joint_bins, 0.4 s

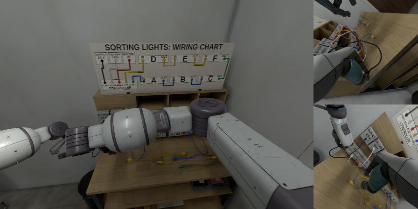R joints 98 1 -97 104 40 -104 85, 579 224 204, 16 -31 -94, 98 17 11, 11, tips 22 36 153, 23 80 155, 8 55 93. L joints 74 69 -78 91 113 -38 -90, 715 418 84, 47 6 -88, -13 99 -1, 0, tips 22 -45 153, 24 -72 155, 8 -56 78. Torso joints 540. Base. Head 0 29. Camera 156 0 695, 88 0 -48, 0 -100 0

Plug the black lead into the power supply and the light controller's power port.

115 124 125 117 123 110 162 24 128 128 128 128 128 128 128 128 128 127 121 128 125 125 129 129 0 128 128 128 128 128 128 128 128 128 127 128 128 128 128 128
